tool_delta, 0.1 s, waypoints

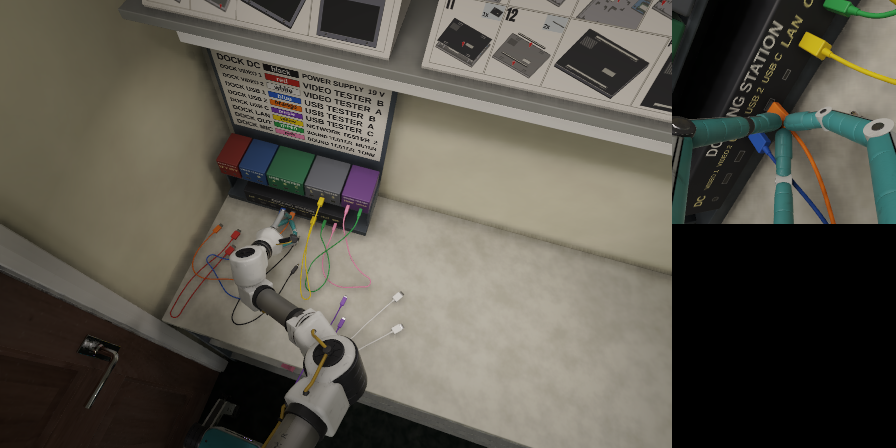R -138 1047 563, 24 61 76, -19 79 -58, 3, tips 0 -9 197, 7 3 196, -7 3 196. Base. Camera 1097, 1 88 47, 100 -1 0

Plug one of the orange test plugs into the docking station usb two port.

R500500500499500499517t500493502i508505503m492505503
